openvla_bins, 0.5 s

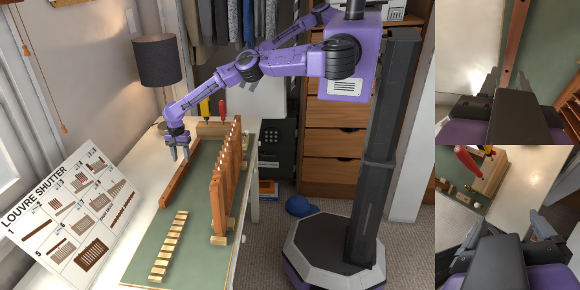R 154 -303 1571, -43 89 15, -42 -34 84, 94. L -151 55 1249, 9 86 51, 97 4 -24, 42. Base. Camera 746, -9 -86 -50

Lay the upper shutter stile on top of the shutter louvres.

128 128 128 128 128 128 255 129 136 134 128 128 128 104 128 128 128
